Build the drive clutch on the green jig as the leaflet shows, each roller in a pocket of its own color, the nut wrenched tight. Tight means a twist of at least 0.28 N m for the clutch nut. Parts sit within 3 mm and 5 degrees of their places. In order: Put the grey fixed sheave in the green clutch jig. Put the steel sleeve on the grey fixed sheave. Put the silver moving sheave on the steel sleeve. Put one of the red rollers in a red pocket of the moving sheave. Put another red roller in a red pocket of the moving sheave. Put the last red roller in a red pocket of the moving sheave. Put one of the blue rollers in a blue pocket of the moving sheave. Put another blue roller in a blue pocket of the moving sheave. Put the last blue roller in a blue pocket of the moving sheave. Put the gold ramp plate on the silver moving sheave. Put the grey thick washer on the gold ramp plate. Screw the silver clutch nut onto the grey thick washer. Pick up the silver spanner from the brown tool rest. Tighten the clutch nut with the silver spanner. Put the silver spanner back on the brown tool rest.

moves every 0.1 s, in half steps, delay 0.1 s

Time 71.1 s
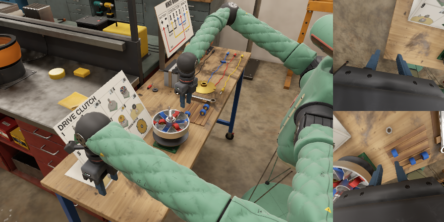C538 R521677492499600499565501576034e585603600 L457654363501600500542499591046e565617299

R518522527500466500500
R516518521500472500500e502522514
R514514518500478500500
R511506510
hold
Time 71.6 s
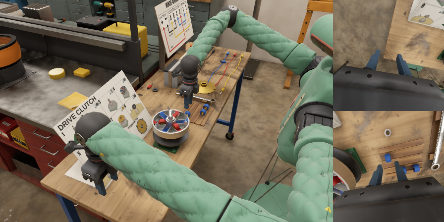C538 R525682498499600499543501590034e588609607 L457654363501600500542499591046e565617299

hold
hold
R500512500
R500528500
R499538497
R499540497
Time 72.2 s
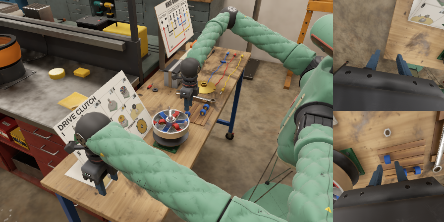C538 R525686498499600499543501590034e588611607 L457654363501600500542499591046e565617299

R501534498
R502526501
R504512502
R504504502
hold
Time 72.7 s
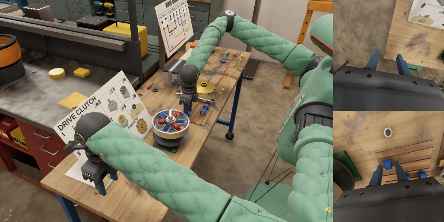C538 R524694498499600499543501590034e586616607 L457654363501600500542499591046e565617299

R502498501500500500466
hold
hold
hold
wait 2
R502474501e495488491
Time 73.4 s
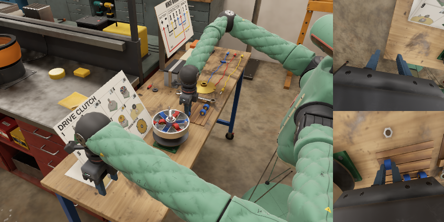C538 R524694498499600499543501590017e586616607 L457654363501600500542499591046e565617299

R502450501500498500500e501476489
R502422496500490500500
R503410490500480500500
R497404474500474500500
R491410458500472500500e477468456
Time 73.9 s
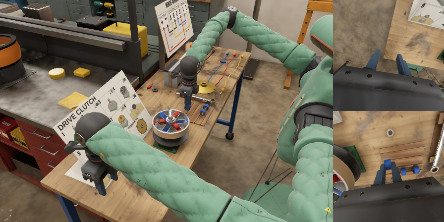C538 R524680497499600499536501593017e588609606 L457654363501600500542499591046e565617299

R484424437500474500500e463472438
R477440423502474501500e453480427
R476464411500474500500e444496418
R475480408499472502500e441506414
R477500409499474502500e440516416
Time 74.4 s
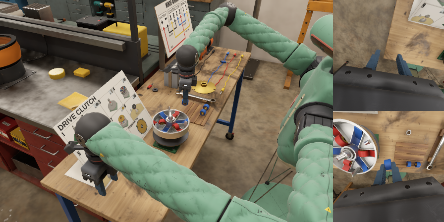C538 R519663480500600499513501599017e580602591 L457654363501600500542499591046e565617299

R478514416499476502500e445522420
R482518431499480502500
R488514452499486502500
R494506475
R500502491500498500500
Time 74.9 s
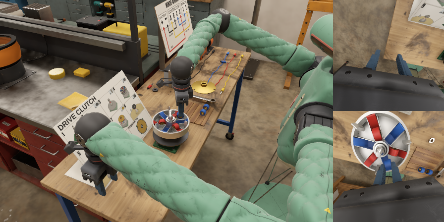C538 R514666460500600499493501600017e569605575 L457654363501600500542499591046e565616300

hold
hold
R502502501
R500508500500498500500
R500516500
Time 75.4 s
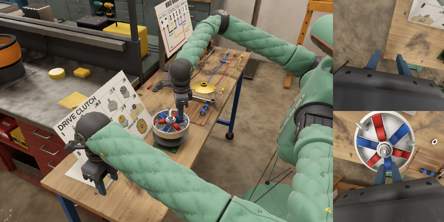C538 R513667459500600499492501600017e568605573 L457654363501600500542500591046e565616299

R502518501
R504520502
R503518504
R502512501
R502502501
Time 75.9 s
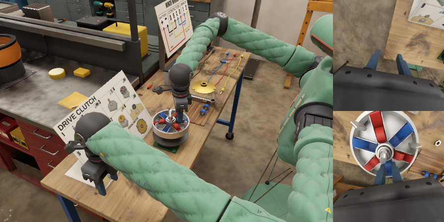C538 R513672459500600499492501600017e567608573 L457654363501600500542499591046e565616299

hold
hold
R504498502500500500515
R504498502500500500509
hold
hold
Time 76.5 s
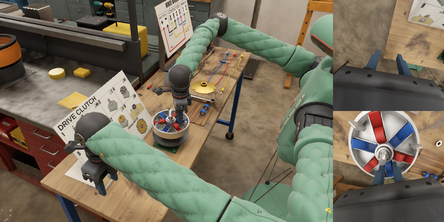C538 R513673459500600499492501600032e567609574 L457654363501600500542499591046e565616299

R503496499
hold
R502484501
R502462501
R505436504499504502500e506474492
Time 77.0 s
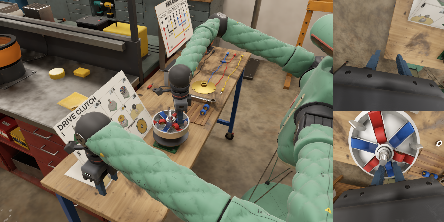C538 R513672459500600499492501600026e567609573 L457654363501600500542499591046e565616299

R511416510499508502500e513462495
R524424529500514500508e522464515
R543454558500520500500e532478544
R555492580500524500500e540494570
R559518586500526500500e541508575
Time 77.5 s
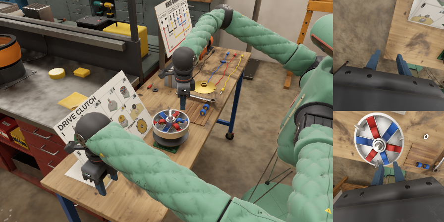C538 R517656465499600499501501600033e574599579 L457654363501600500542499591046e565616299

R560536582500526500500e539516572
R558550577501524498500e536522568
R557556572501524498500e535524566
R553560570500524500500e537528562
R554560572500522500500e539530563
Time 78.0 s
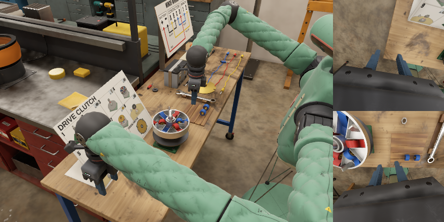C538 R531667485499600499523501597034e586601599 L457654363501600500542499591046e565616299

R551556569498522499500e539530558
R547548560500520500500
R538540545501516498500
R523524526501510498500
R510510511
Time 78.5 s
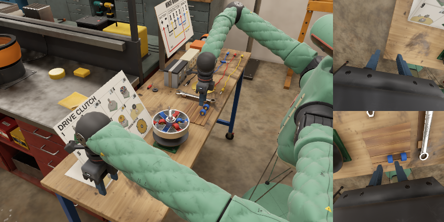C538 R543681501499600499541501591034e597607615 L457653363501600500542500591046e565617299

hold
hold
hold
R503512499
R502528496
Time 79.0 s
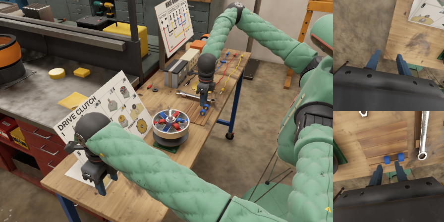C538 R544682503499600499543501591034e598608616 L457654363501600500542499591046e565617299

R500540496500502500500
R500540496e480520490
R502534496
R503524499
R503514499
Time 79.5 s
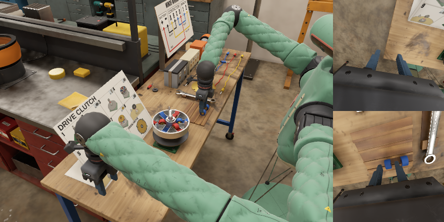C538 R543692502500600500543501590034e595612615 L457654363501600500542499591046e565617299

hold
hold
R502496501499500502466
hold
hold
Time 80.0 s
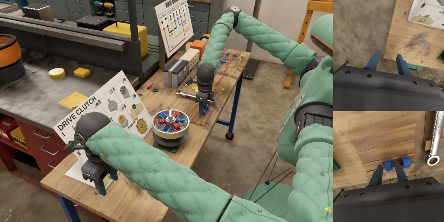C538 R543694501499600499543501590034e594613615 L457654363501600500542499591046e565617299

hold
hold
hold
R503474499500504500500
R497448496500506500500
R481426484500512500500
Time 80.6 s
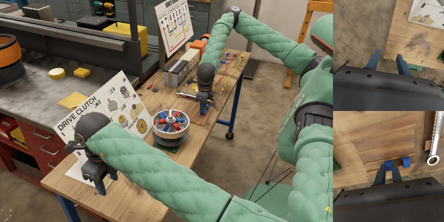C538 R543692501499600499544501590017e595612615 L457654363501600500542499591046e565617299

R464418469500516500500e476458457
R444422455500520500500e462458440
R428430448500520500500e452468428
R424440446500520500500e450478425
R425438444499520502500e450478423
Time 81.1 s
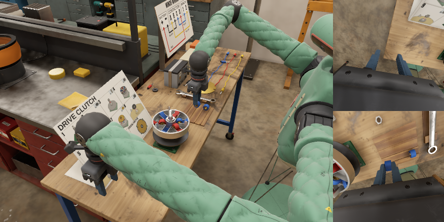C538 R532674493499600500556501583017e590602604 L457654363501600500542499591046e565617299

R428438443499518502500e451478421
R426440442499518502500
R426444442501520503500
R428454443501520503500
R428486443499522502500
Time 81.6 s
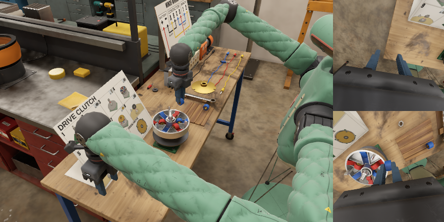C538 R511659478499600500570501571017e579595585 L457654363501600500542500591046e565616299

R436524449499524502500e450518420
R457546466500520500500e460524441
R479544483499514502500
R494530495
hold
